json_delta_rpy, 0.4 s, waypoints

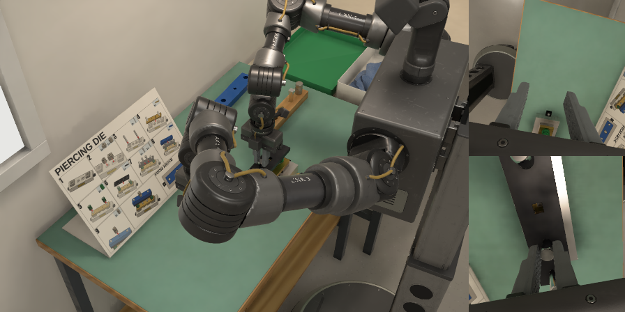R 408 10 994, 0 0 -100, -99 13 0, 17. L 390 370 1156, 0 0 -100, 99 -13 0, 45. Base. Camera -41 1043 2119, 33 -63 -70, -89 -45 -2

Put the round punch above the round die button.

{"right": {"position": {"x": 0.0, "y": 0.1, "z": -19.6}, "rotation": {"roll": 0.1, "pitch": 0.0, "yaw": 0.0}, "grip": 0.07}, "left": {"position": {"x": -0.3, "y": 0.4, "z": -0.1}}}
